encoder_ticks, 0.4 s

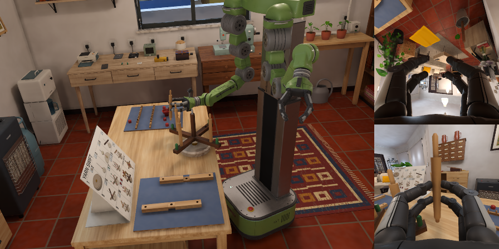R joints -6 -16 -10 104 1 23 80, 531 -146 202, 99 7 13, 8 -100 -3, 12, tips 18 -14 145, 18 14 146, -18 14 146, -18 -14 145. L joints 68 -5 77 72 156 125 30, 356 672 456, 54 47 -70, -66 76 0, 37, tips 19 27 146, 18 -26 146, -18 -26 146, -18 26 147. Torso joints 829. Base. Camera 1081 1455 1032, -32 -81 -50, -91 41 -7
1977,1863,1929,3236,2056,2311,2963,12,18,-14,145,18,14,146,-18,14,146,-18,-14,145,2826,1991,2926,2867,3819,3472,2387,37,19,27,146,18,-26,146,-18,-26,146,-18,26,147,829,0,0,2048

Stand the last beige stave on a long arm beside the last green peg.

2066,1882,1906,3160,1528,2635,3289,0,18,0,139,18,-5,137,-18,-5,137,-18,6,136,2826,1991,2926,2867,3818,3472,2387,37,19,26,146,18,-26,146,-18,-25,146,-18,26,147,829,0,0,2048
